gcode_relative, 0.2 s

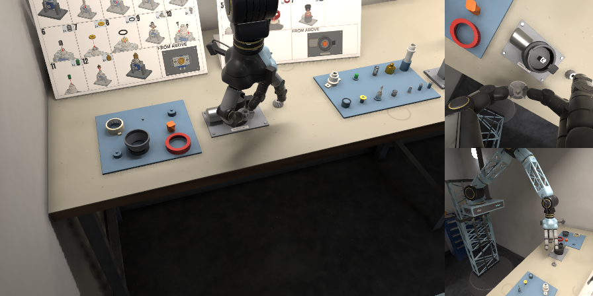R 725 147 84, 2 -2 -100, 53 -85 3, 31, tips 0 -30 158, 30 111 168, 0 25 160, -30 100 174. Base. Camera 87 403 693, 66 -21 -73, -30 -95 0

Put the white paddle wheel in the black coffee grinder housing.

G91 G1 X34.5 Y0.3 Z20.1 A0.0 B-0.2 C5.4 S16.4
